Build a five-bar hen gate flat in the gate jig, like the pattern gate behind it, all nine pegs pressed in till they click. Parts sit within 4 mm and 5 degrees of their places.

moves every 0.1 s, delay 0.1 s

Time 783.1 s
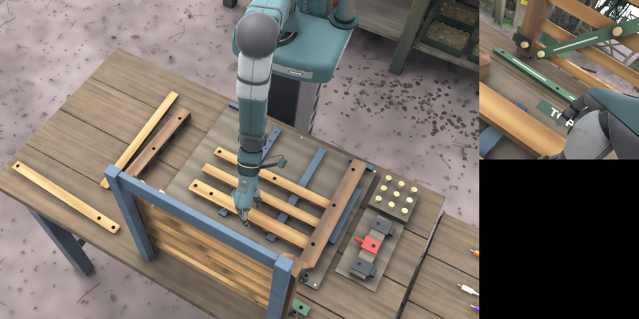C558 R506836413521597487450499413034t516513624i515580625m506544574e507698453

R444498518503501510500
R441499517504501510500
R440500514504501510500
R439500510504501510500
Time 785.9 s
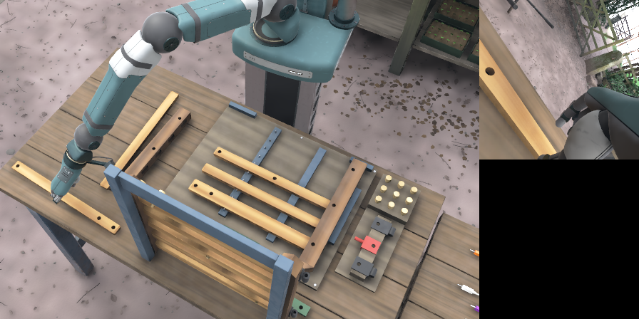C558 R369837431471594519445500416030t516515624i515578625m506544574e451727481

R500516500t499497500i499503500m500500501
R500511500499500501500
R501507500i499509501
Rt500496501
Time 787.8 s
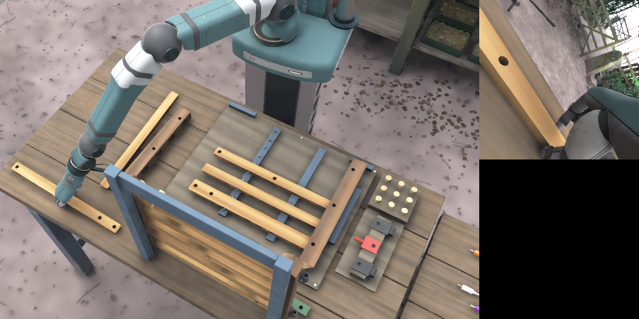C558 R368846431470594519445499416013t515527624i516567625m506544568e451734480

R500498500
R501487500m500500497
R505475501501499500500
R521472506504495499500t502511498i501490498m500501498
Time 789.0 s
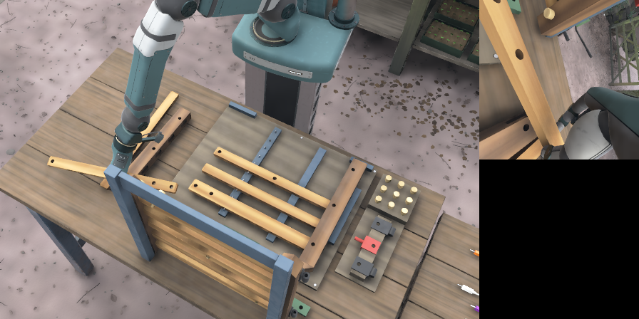C558 R406829441463588529476521405013t516528624i516567625m506545563e464698480

R530495510505493499500
R516498505503496499500
hold
hold
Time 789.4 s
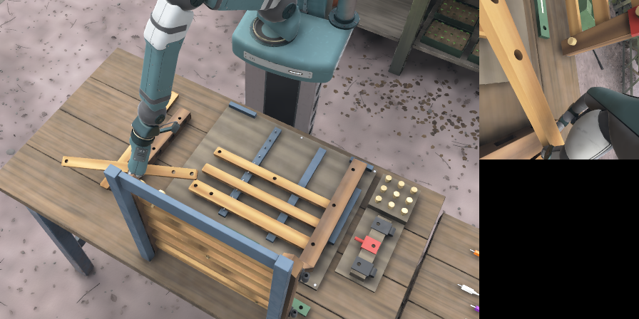C558 R420827446461586531487528405013t515528624i516567625m506545563e469691480

hold
hold
B493500506
B482500516
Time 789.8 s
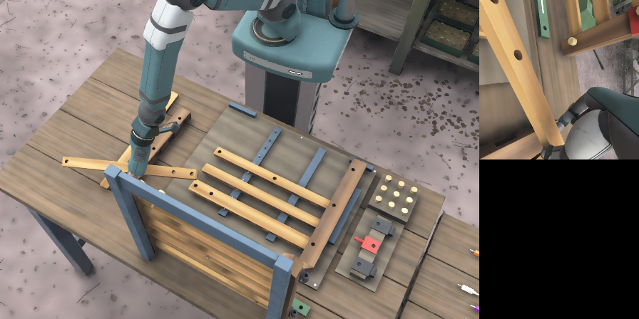C558 R420827446461587531487528405013t515528624i516567625m506545563e469691480

B469499527
B458499537
R502498501 B449498544
B442498551
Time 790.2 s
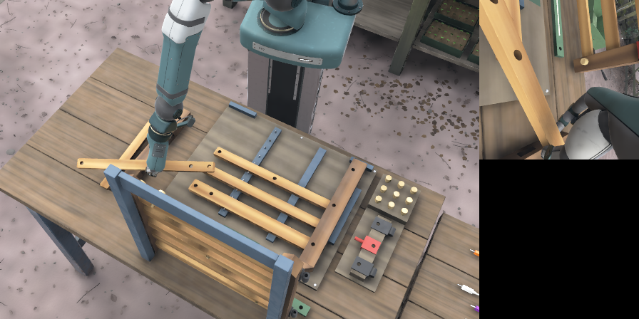C558 R434827450458587527496529404013t515528624i516567625m506545563e478692487

B438497555
B437497557
R500500500 B438497556
B442497551
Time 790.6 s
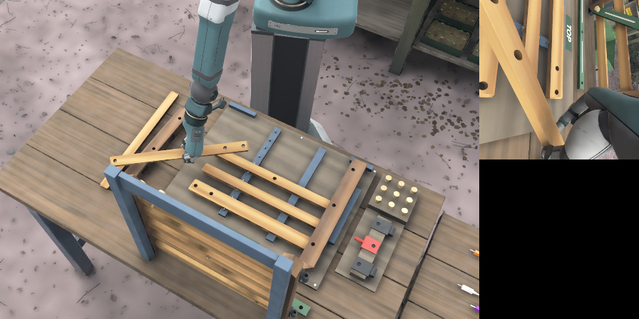C558 R457827459455587521510528405013t515528624i516567625m506545563e496691504

B449498546
B458498537
B469499528
R499501499 B482499516
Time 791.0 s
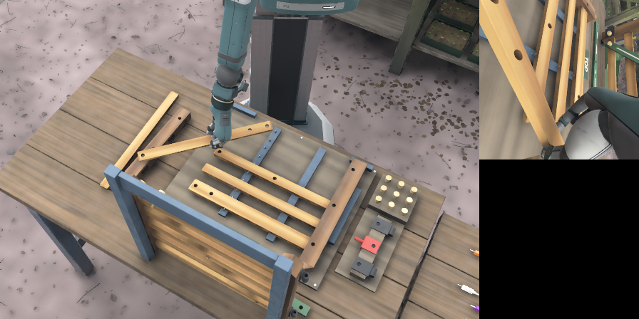C558 R478827472452587513525528407013t515528624i516567625m506545563e509691521

R498501499
hold
hold
hold
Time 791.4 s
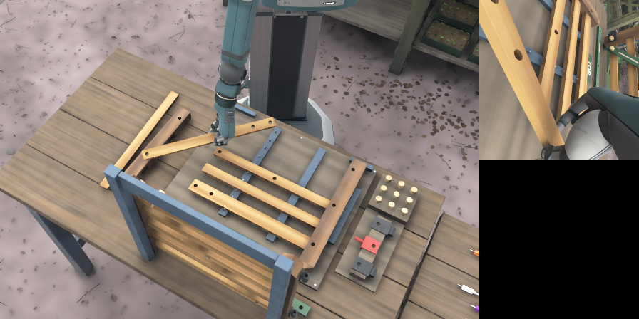C558 R479827474452587513526529408013t515528624i516567625m506545563e510692525

hold
hold
hold
hold
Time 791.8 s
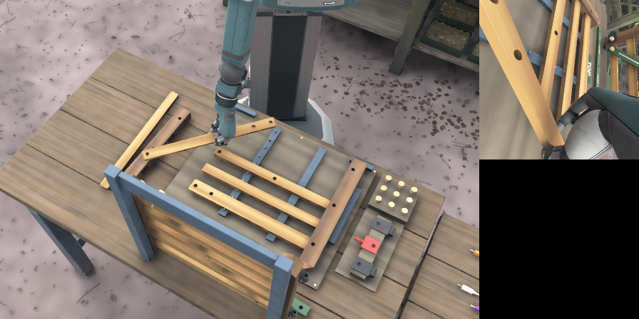C558 R479827474452587513526528408013t515528624i516567625m506545563e511692525

hold
R510496510501498500500
R521492521503495500500
R531487530504494500500
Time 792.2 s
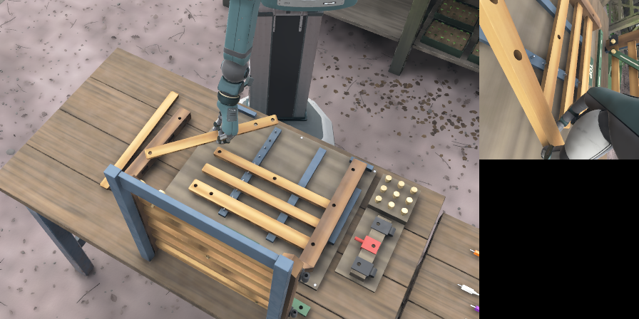C558 R482826476451586513528530409013t515528624i515567625m506545563e511690526

R538485537504493499500
R542483540504495498500
R542481538502498497500
R540478531499507493500
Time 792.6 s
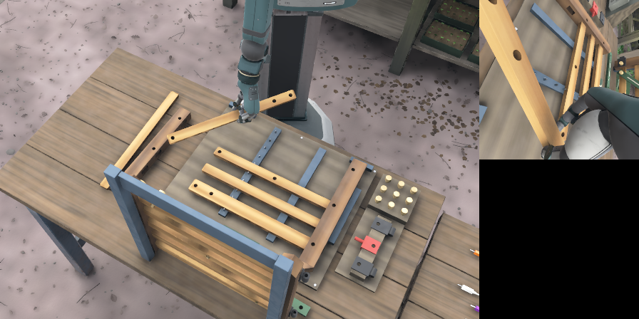C558 R499819492452587513536534413013t515528624i516567625m506545563e519680532

R536476523496515490500
R527479511494520489500
R518482500493522488500
R512485493492522488500
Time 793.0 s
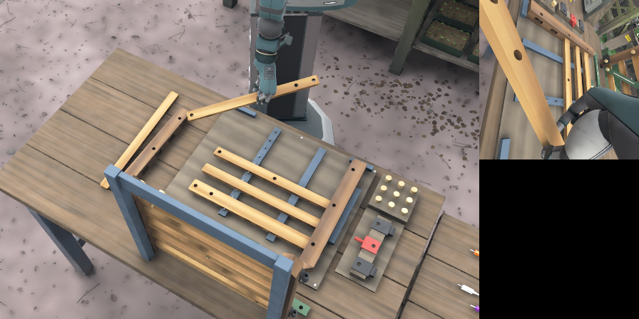C558 R513810500468593516520523405013t515528624i516567625m506545563e528670542

R509486490492522489500
R507487489491522488500
R506488487491522488500
R505490486491521488500
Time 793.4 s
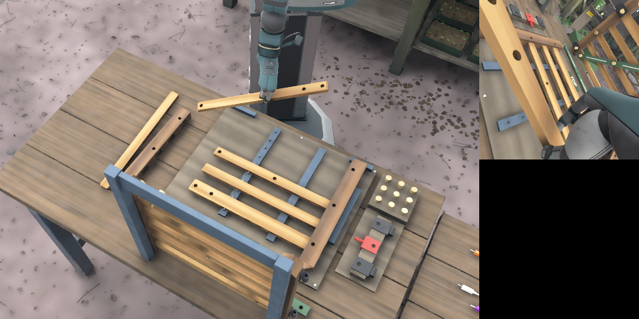C558 R517805496487598511493511401013t515528624i515567625m506545563e530666546

R505490485491521487500
R505490486491520487500
R504491487491519488500
R503493490493515489500
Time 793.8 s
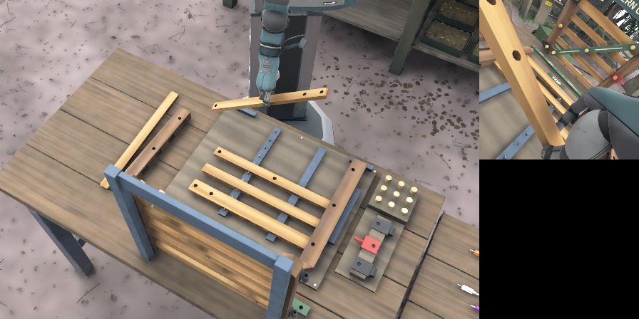C558 R520800489510599497461501408013t515528624i515567625m506545563e531665548

R503495492495511492500
R502497496497506496500
hold
R500500500
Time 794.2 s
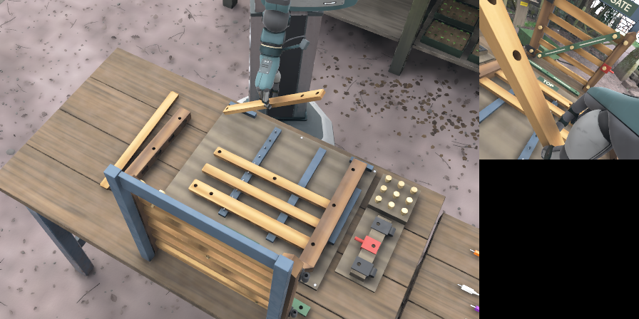C558 R522798486519598489448500414013t515528624i515567625m506545563e532665548

hold
R499501500
R498508502500499501500
R497517504500498502500
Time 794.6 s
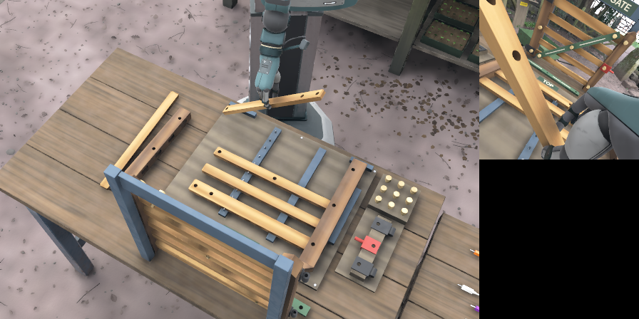C558 R522799486518598489449500414013t515528624i515567625m506545563e531665548

R502520501
R508520496500499499500
R511520494499500498500
R511520494499500498500
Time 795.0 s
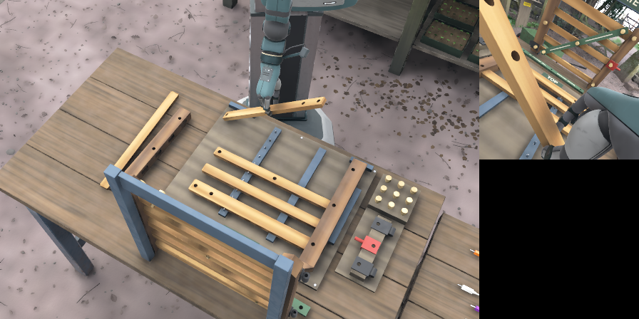C558 R523808485518598489450499413013t515528624i515567625m506545563e530671539

R510519494499500498500
R510520494498500498500
R510521495498500498500
R509521495499500498500
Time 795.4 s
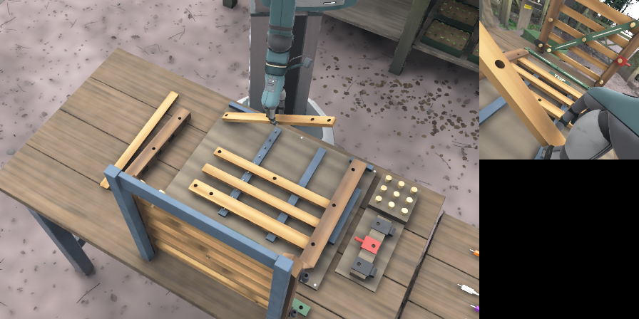C558 R527815483521597487451499413013t515528624i515567625m506545563e530678530

R508521496499500498500t502515496i502485496
R507522496t502509498i501491498
R507522496499500499500
R506522497499500499500
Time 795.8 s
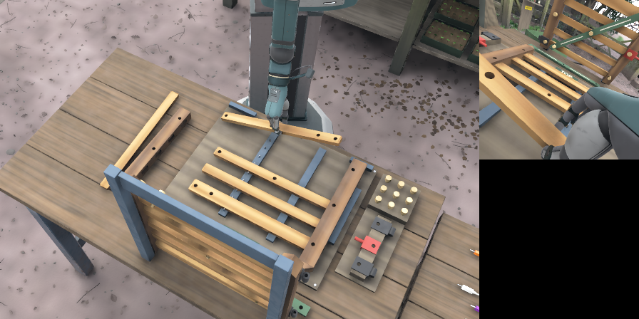C558 R531826481524596486451499413014t515527624i515567625m506545563e531688521

R505523498499500499500
R504522498
R503521499500500499500t501511497i502490497
R502518499t501513496i502487496
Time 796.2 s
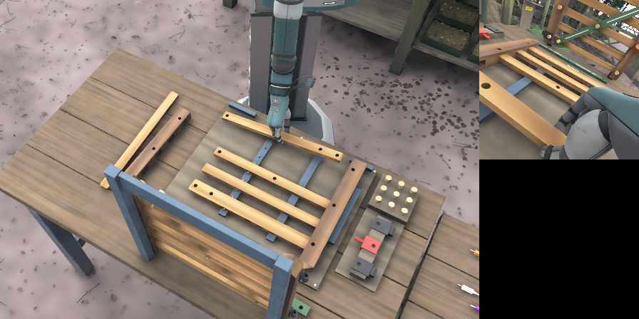C558 R533835480525596485451499413014t516527624i515567625m506545563e531698514

R502511498500498501500t501515496i502485496
R503504497501497502500t501518495i502483495
R506500495501497501500t502520494i503481494
R508500494500498500500t502522493i503479493
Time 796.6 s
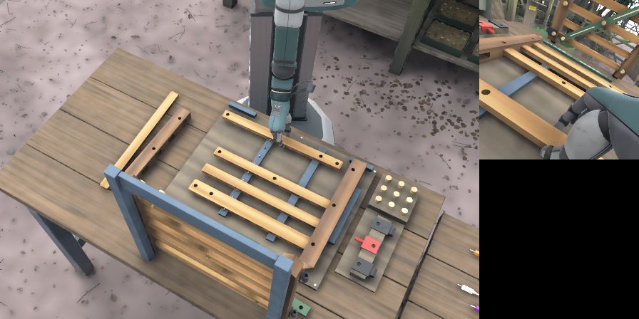C558 R534840479524596486453499412013t516528624i515567625m506545563e531703512

R506500496
R503500498
hold
hold
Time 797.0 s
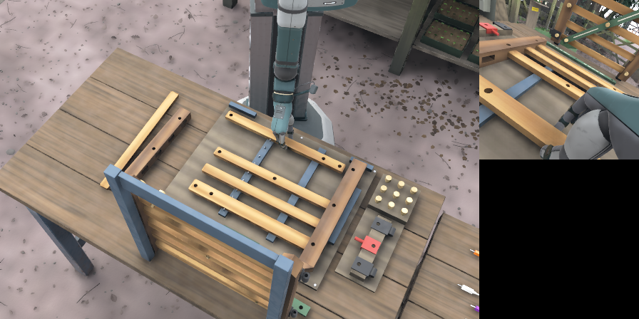C558 R536840477525596486454499411013t516527624i515566625m506545563e533703512

R503500499500500499500
R506500497499500499500
R505500498499500499500
Rt500522492
hold
